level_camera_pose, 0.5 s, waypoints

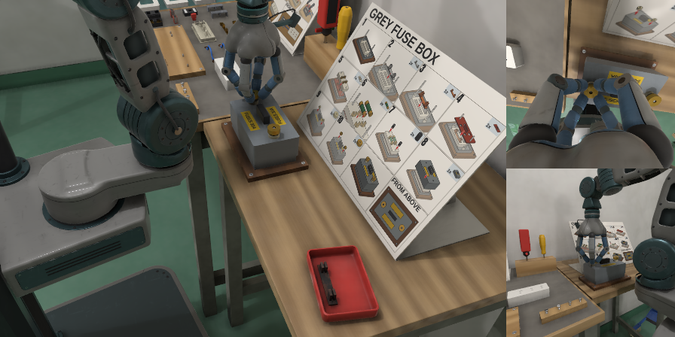R -1 528 865, 0 100 0, -28 0 -96, 22, tips 0 -20 157, 21 0 157, 0 21 157, -20 0 157. Base. Camera 633, 0 65 76, 100 0 0
R500632466500600500472500404022t500500500i500500500m500500500r500500500 B500500500

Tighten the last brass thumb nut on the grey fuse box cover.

R500631466500600500577500436027t500497500i502500500m500503500r496500500
